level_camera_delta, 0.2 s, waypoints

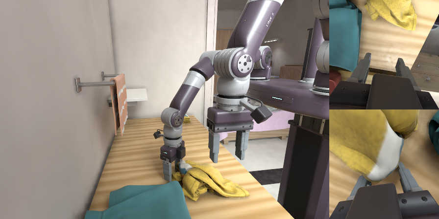R 23 415 593, 0 100 1, -59 1 -80, 62. L 152 231 399, 1 100 1, 99 -1 15, 60. Base. Camera 1212, -1 26 96, 100 3 0

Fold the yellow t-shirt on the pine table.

R500503499 L500500500 B500500500
